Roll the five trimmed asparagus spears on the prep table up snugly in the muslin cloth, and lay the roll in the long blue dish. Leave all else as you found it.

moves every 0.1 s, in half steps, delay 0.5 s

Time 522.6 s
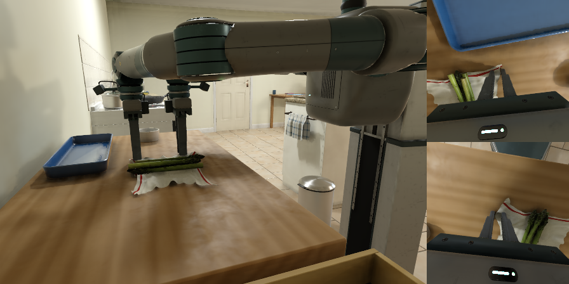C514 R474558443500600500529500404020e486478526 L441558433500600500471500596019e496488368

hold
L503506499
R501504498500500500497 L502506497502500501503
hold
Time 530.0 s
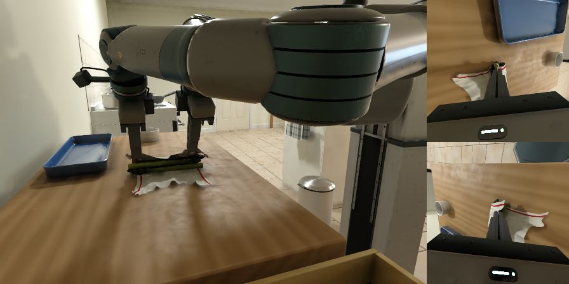C514 R484545409487587547526549417002e495466460 L451546400486588546475452584002e524497314

R504516493514498504500 L502512497514500504500
R502516497512500503500 L503512499511500505500
R503516499509500504500 L502510501509500504500
R502516501508500503500 L502510501508498503500
R502514501508500503500 L502510501508498503500
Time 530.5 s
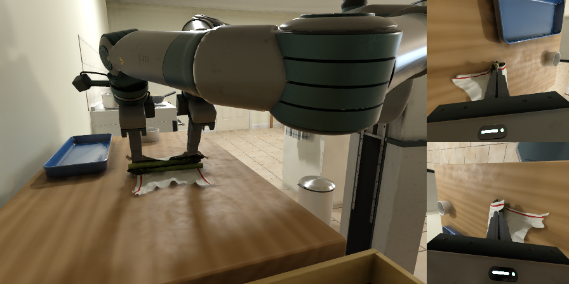C514 R485546408485585551525553419002e497468456 L451547400485585551476447581002e527500312

R503512502506500502500 L502510504508500503500
R502510504506500502500e505528489 L502508504506500502500
R501510506e500534493 L501506503506500502500
R501506506503500502500
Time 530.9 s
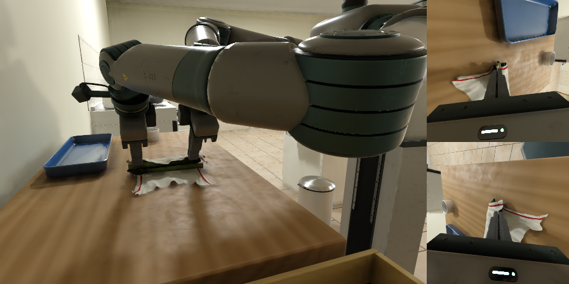C514 R485549407483580558524560424002e500471450 L451550399483581557477441577002e530504309

hold
hold
hold
hold
